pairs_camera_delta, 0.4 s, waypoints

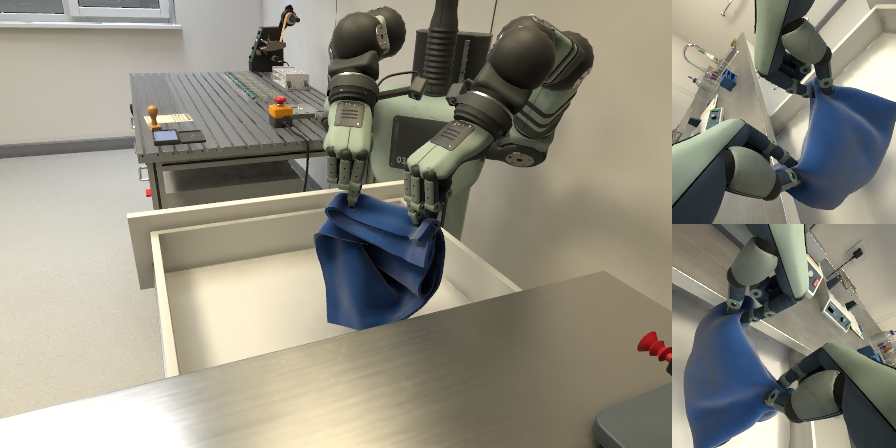R 22 -35 593, -4 88 47, -14 46 -88, 0, tips 15 33 104, 13 48 105, 6 38 53, -8 36 47. L 105 -9 551, -5 89 46, 85 -21 48, 0, tips 10 -32 104, 14 -46 106, 6 -38 53, -8 -36 47. Camera 1221, 4 -89 -45

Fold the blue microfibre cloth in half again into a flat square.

R: position x=+10 y=+12 z=+29 thumb thumb_x=+3 thumb_y=+36 thumb_z=-22 index index_x=+8 index_y=-34 index_z=-22 middle middle_x=+0 middle_y=+0 middle_z=+0 ring ring_x=+0 ring_y=-1 ring_z=+1 | L: position x=+9 y=+13 z=+28 rotation rx=+0.0 ry=+0.1 rz=+0.0 thumb thumb_x=+9 thumb_y=-36 thumb_z=-22 index index_x=+8 index_y=+35 index_z=-24 middle middle_x=+0 middle_y=+0 middle_z=+0 ring ring_x=+0 ring_y=+0 ring_z=+0
